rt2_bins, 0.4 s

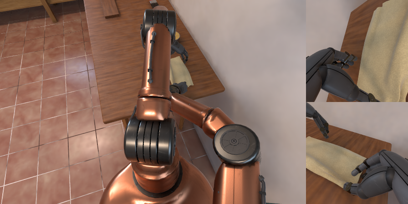R 246 477 824, 1 64 -77, 100 -2 0, 8, tips 12 24 105, 13 54 105, 6 36 62, -8 34 55. L 316 646 820, 7 8 -99, -80 59 0, 81, tips 13 11 103, 18 -89 104, 3 -89 105, -11 -91 102. Camera 0 64 1474, 14 47 -87, 96 -29 0

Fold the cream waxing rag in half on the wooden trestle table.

0 129 128 118 128 128 128 229 128 128 128 128 128 128 128 128 128 128 128 128 128 128 113 128 128 128 0 128 128 128 128 128 128 128 128 128 128 128 128
